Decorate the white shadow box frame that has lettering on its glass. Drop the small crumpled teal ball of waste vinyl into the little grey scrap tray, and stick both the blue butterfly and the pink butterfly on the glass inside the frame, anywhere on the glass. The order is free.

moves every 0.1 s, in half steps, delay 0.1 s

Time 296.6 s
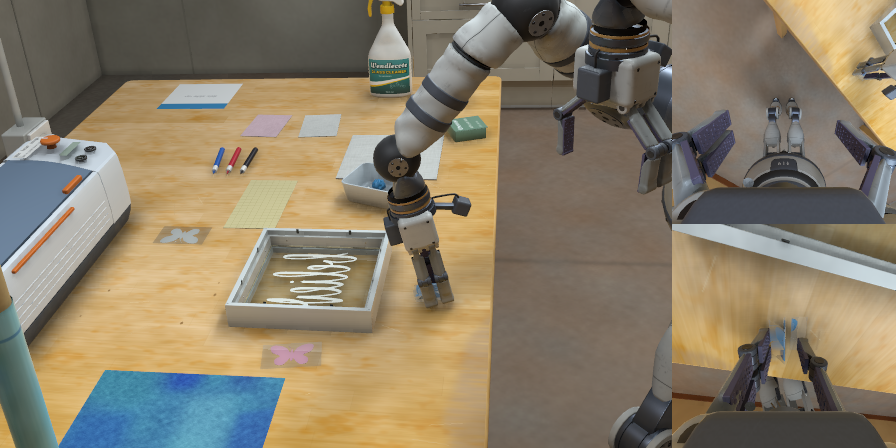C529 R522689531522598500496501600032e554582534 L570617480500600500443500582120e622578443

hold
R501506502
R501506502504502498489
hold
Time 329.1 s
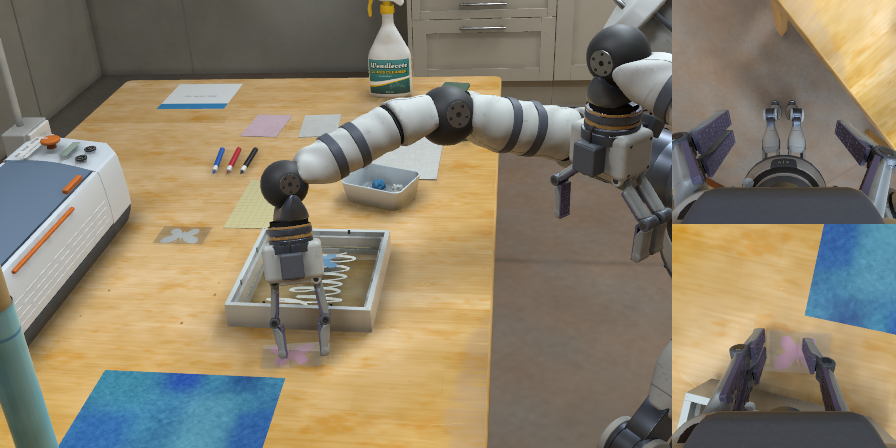C529 R471688499504591460400502495047e529626550 L570640480499600500443500582120e615607437

R496502502501500502500
hold
hold
hold
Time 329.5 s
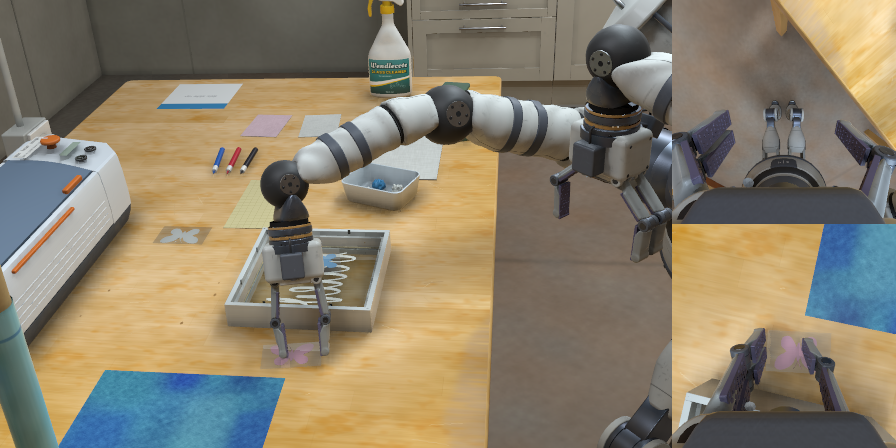C529 R471688499504591460400503495047e529625550 L570640480500600500443500582120e615607437

R496500502
hold
hold
R496498502
hold
hold
R496496502
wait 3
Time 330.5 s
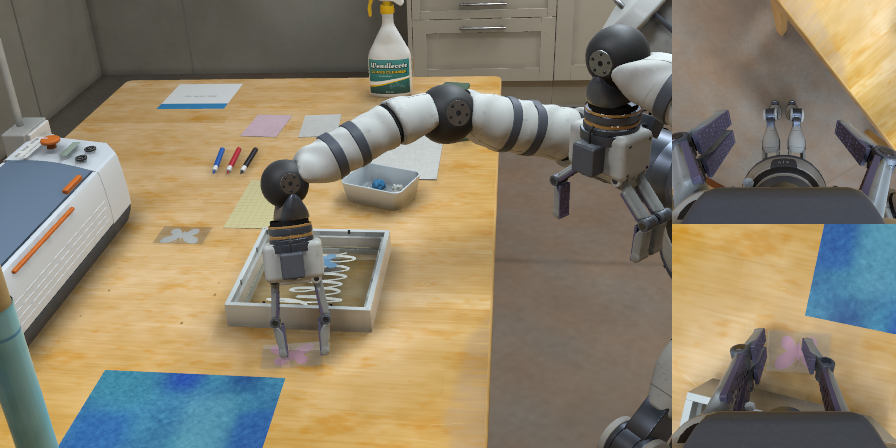C529 R471688499504591460400503495047e529625550 L570640480500600500443500582120e615607437

R494496501
hold
hold
hold
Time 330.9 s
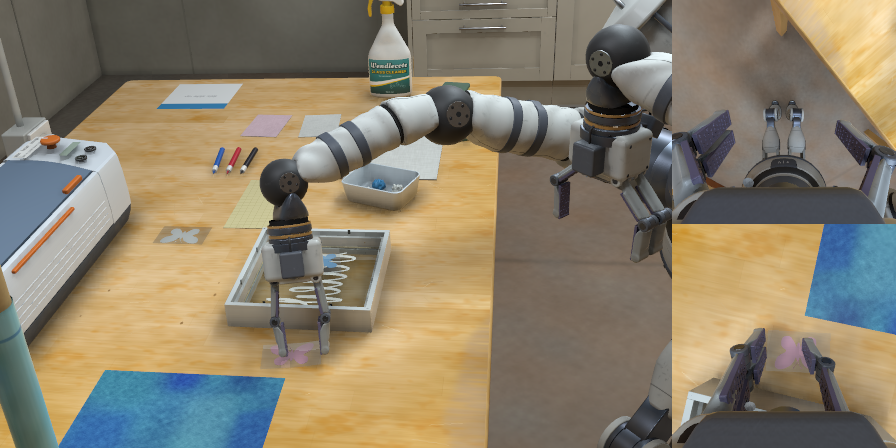C529 R471688499505591460400503495047e529625550 L570640480500600500443500582120e615607437

hold
R494502502
R496506502500498504500
R496512502
R494514502500500504500
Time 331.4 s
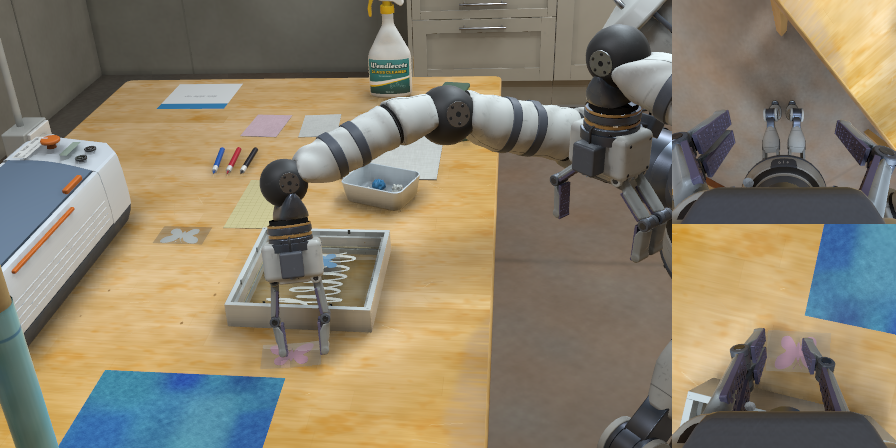C529 R471688499504591460400502495047e529625550 L570640480500600500443500582120e615607437

R490516502
R486516502
R481516502
R478516500
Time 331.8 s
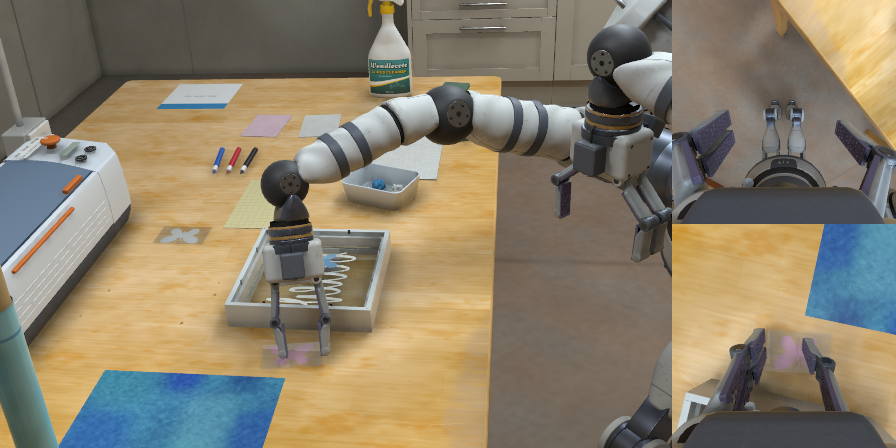C529 R471688499505591459400503495048e529626550 L570640480499600500443500582120e615607437

R475514502
R474514500
hold
R477514501
